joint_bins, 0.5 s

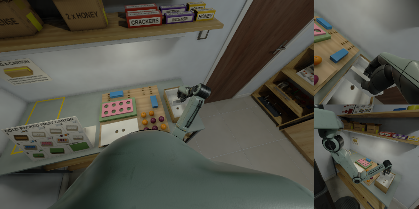R joints 45 19 111 28 -102 -36, 525 -291 211, 0 0 -100, 100 7 0, 10, tips 20 42 148, 27 71 149, 5 71 149, -17 70 145. Torso joints 684. Base. Head -12 57. Camera 98 -15 871, 53 -11 -84, -20 -98 0

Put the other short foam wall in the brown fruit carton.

149 114 135 139 125 107 0 127 125 129 128 129 128 128 128 128 128 128 128 128 128 128 128 128 128
